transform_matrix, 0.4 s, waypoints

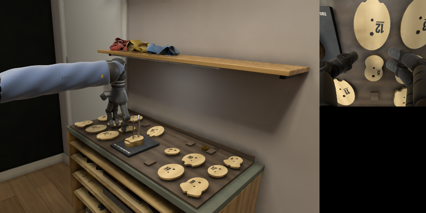R 960 -303 61, 1 -1 -100, 35 94 0, 61, tips 0 -43 177, 15 41 178, -15 41 178. Base. Camera 197 -949 441, 83 47 -28, 50 -86 4
matrix: -0.937 0.349 0.009 0.960 0.349 0.937 -0.007 -0.303 -0.011 -0.004 -1.000 0.061; gripper: 0.061; thumb: 0.000 -0.043 0.177; index: 0.015 0.041 0.178; middle: -0.015 0.041 0.178
base: 0.000 0.000 0.000

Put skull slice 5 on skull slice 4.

matrix: -0.929 0.370 0.022 1.009 0.370 0.929 -0.002 -0.314 -0.021 0.006 -1.000 0.049; middle: -0.015 0.042 0.178
